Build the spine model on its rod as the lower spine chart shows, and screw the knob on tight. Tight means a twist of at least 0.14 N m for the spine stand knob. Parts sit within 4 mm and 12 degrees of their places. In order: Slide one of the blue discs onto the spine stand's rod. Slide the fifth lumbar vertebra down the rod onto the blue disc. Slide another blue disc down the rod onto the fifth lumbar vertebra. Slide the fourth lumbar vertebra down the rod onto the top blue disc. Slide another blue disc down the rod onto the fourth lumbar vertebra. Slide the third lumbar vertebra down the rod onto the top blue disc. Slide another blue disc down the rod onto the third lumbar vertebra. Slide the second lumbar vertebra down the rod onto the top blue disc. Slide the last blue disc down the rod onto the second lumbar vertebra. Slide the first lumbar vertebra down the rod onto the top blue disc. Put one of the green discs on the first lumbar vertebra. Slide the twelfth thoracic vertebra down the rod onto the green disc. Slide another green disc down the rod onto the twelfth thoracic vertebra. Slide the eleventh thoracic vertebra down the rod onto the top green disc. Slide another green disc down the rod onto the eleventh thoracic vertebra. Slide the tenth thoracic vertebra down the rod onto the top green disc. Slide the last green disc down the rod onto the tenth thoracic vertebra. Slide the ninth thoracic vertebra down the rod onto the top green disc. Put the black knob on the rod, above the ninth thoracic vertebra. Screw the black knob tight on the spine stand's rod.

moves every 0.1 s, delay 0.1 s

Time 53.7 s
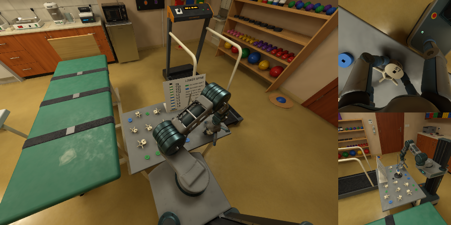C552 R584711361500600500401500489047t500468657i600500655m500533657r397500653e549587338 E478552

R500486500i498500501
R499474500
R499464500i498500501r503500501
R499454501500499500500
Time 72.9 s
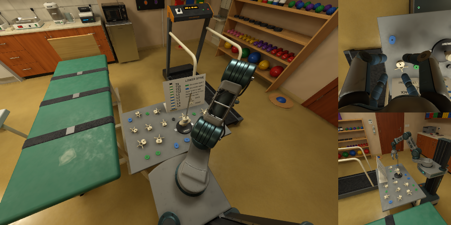C552 R603671395500600499414500551062t500460658i541500657m500541657r459500657e569566346 E478552

R512535483501508500500e526509496
R509531482501507500500e523509495
R507527483500506499500e519508494
R505522485500505500500e515507495
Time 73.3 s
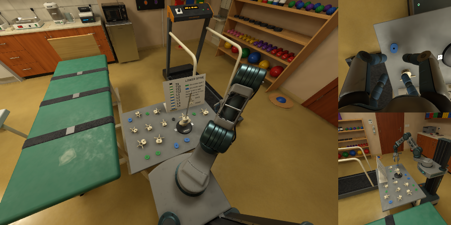C552 R607685388500600500420500560062t500460658i541500657m500541657r459500657e579569344 E478552

R503517487500504500500e511505496
R502512490501503500500e508504496
R502508494501502500500e505502497
R501504497500501500500e503501499
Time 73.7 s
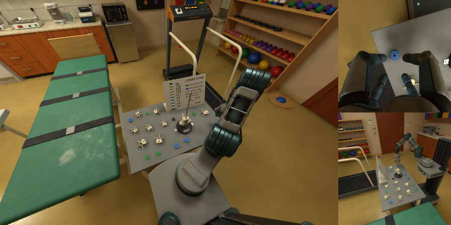C552 R608690383500600500423500563062t500460658i541500657m500541657r459500657e582571343 E478552

hold
hold
hold
R500502499
R500506499
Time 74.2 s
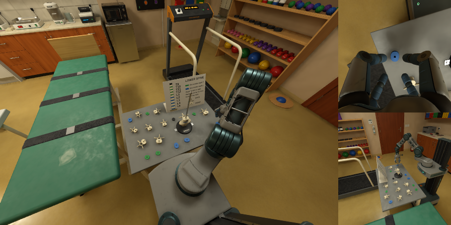C552 R608691383500600500423500563062t500460658i541500657m500541657r459500657e583572343 E478552

R500511499
R500515500
R499519500
R499521501
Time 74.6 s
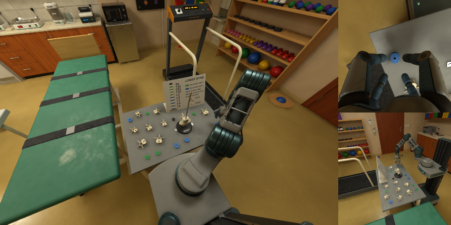C552 R608696383500600500423500563062t500460658i541500657m500541657r459500657e584575345 E478552

R499520501
R499516500
R499511500
R500506500
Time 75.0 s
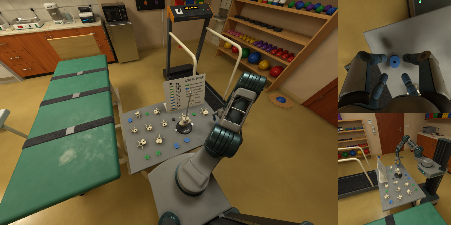C552 R608704383500600500423500563062t500460658i541500657m500541657r459500657e586580348 E478552

R500503500
hold
hold
R500503500
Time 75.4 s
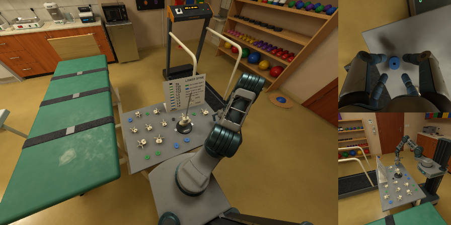C552 R608705383500600500423500563062t500460658i541500657m500541657r459500657e586580349 E478552

R501506500500501500500
R501511500
R500513500500501500500
R500511500500501500500
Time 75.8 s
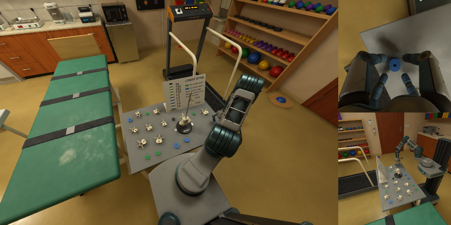C552 R608709383500600500423500564062t500460658i541500657m500541657r459500657e587583350 E478552

R500507500
R500503500
R500501500
hold
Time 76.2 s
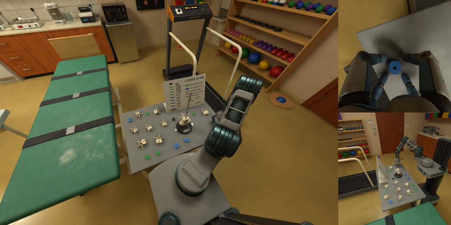C552 R608711383500600500424500565062t500460658i541500657m500541657r459500657e587585351 E478552

hold
Rt500505500i495500500m500495500r504500500
hold
Rt500505500i495500500m500495500r504500500
Rt500505500i495500500m500495500r504500500
Rt500505500i495500500m500495500r504500500
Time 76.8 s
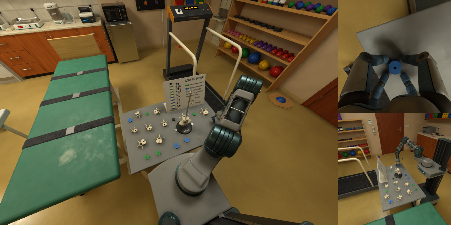C552 R608711383500600500424500565051t500466658i535500657m500535657r464500657e588585351 E478552

Rt500505500i495500500m500495500r504500500
Rt500505500i495500500m500495500r504500500
Rt500505500i495500500m500495500r504500500
Rt500505500i495500500m500495500r504500500
